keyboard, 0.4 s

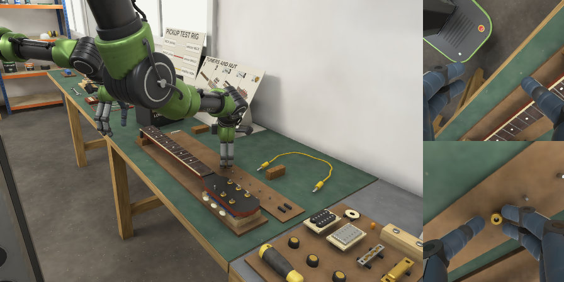R 53 477 879, 0 100 0, 8 0 -100, 19, tips 0 -18 146, 12 18 146, -12 17 146. L -293 355 872, 1 100 0, 34 0 94, 65, tips 0 42 145, 12 -41 147, -12 -41 147. Base. Camera 505, 1 42 91, 100 -2 0

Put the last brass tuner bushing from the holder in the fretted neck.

R> f3
